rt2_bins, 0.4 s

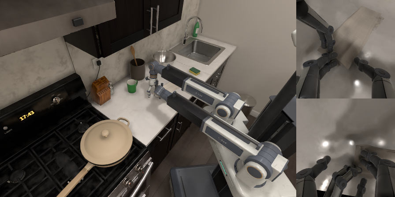R 443 -558 28, 2 22 -97, -72 -67 -17, 73, tips 0 -46 146, 12 45 147, -12 44 147. L 373 -534 23, -21 -61 -76, -94 33 -1, 39, tips 0 29 145, 12 -27 147, -12 -27 147. Camera 610 447 952, -9 -71 -69, -99 11 2

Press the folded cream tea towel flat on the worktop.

0 133 127 128 128 128 128 108 128 128 128 128 128 128 128 128 128 128 128 128 128 128 128 176 128 128 128 128 128 128 128 128 128
